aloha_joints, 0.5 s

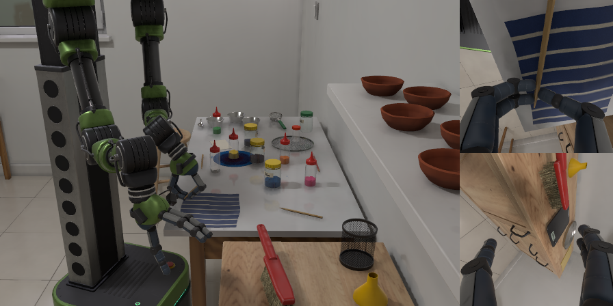R joints 41 31 80 0 -101 -35, 619 -628 144, 74 -16 -66, 66 -1 75, 126, tips 0 -75 146, 12 74 147, -12 74 147. L joints -59 17 86 -38 -80 -119, 420 -196 30, 7 0 -100, 100 5 7, 2, tips 0 10 129, 12 -9 130, -12 -9 130. Torso joints 575. Base. Camera 1032 -1418 728, -33 87 -37, 94 35 -1
[-1.027, 0.296, 1.499, -0.664, -1.402, -2.084, 0.01, 0.000, 0.010, 0.129, 0.012, -0.009, 0.130, -0.012, -0.009, 0.130, 0.724, 0.546, 1.398, 0.007, -1.760, -0.603, 1.00, 0.000, -0.075, 0.146, 0.012, 0.074, 0.147, -0.012, 0.074, 0.147, 0.575, 0.000, 0.000, 0.000]

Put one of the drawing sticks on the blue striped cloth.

[-0.996, 0.464, 1.253, -0.675, -1.467, -1.910, 0.00, 0.000, 0.007, 0.127, 0.012, -0.006, 0.129, -0.012, -0.007, 0.130, 0.724, 0.545, 1.399, 0.007, -1.761, -0.603, 1.00, 0.000, -0.075, 0.146, 0.012, 0.074, 0.147, -0.012, 0.074, 0.147, 0.575, 0.000, 0.000, 0.000]
